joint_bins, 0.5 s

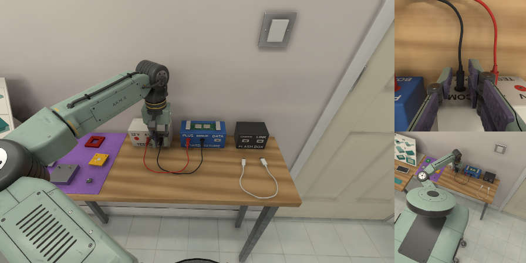R joints -65 102 84 100 -102 -96 -35, 709 133 59, -3 4 -100, 2 100 4, 23. Torso joints 578. Base. Head 0 41. Camera 240 0 516, 75 0 -66, 0 -100 0

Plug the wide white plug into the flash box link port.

119 131 112 143 116 126 119 62 128 128 128 128 128 128
